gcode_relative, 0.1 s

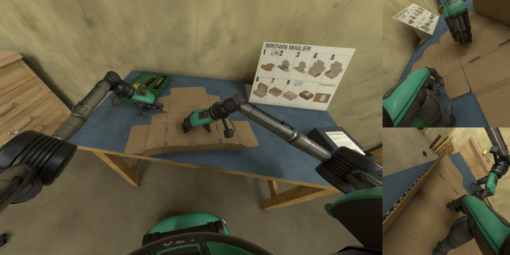R 488 -101 814, 22 -1 -97, 15 99 2, 96, tips 11 -11 123, 19 101 126, 4 100 125, -12 103 122, -28 101 104. L 625 104 818, 1 -8 -100, -10 99 -8, 28, tips 16 -17 107, 16 -77 108, 7 -43 74, -10 -40 66, -21 -39 60. Base. Head -9 43. Camera 136 -12 1278, 63 -11 -77, -15 -99 2

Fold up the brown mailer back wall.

T1 G91 G1 X0.0 Y0.0 Z0.0 A0.0 B0.0 C0.0 S81.2
T1 M100 (thumb) 0.0 4.2 1.1
T1 M100 (index) -1.0 -3.1 1.0
T1 M100 (middle) 0.0 -2.1 0.0
T2 G91 G1 X-0.1 Y-0.7 Z-5.4
